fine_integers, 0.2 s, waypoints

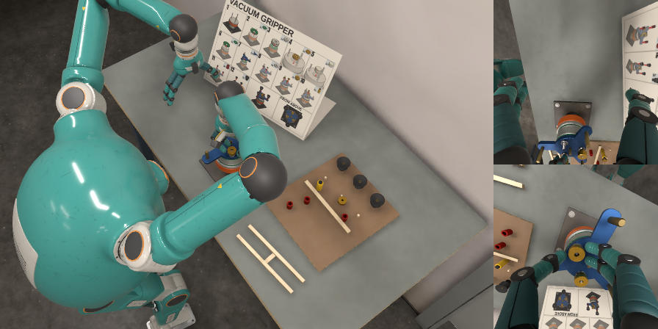R 386 -26 152, 0 0 -100, -50 87 0, 27, tips 0 -23 145, 12 22 146, -12 21 146. L 384 218 164, -1 0 -100, 100 9 -1, 126, tips 0 84 140, 12 -83 141, -12 -83 141. Base. Camera 63 -672 1284, 25 44 -86, 87 -50 0
38551,-2571,15158,8125,-30310,-21,2743,0,-2289,14546,1152,2187,14645,-1152,2140,14624,38440,21760,16360,-21184,-23094,89,12610,0,8377,14035,1151,-8292,14130,-1152,-8291,14117,0,0,0

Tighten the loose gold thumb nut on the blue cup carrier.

38497,-2659,15866,8178,-30300,-11,2962,0,-2230,14530,1151,2227,14643,-1151,2233,14624,38439,21731,16378,-21217,-23096,55,12610,0,8480,13966,1152,-8232,14154,-1151,-8257,14156,1,8,0
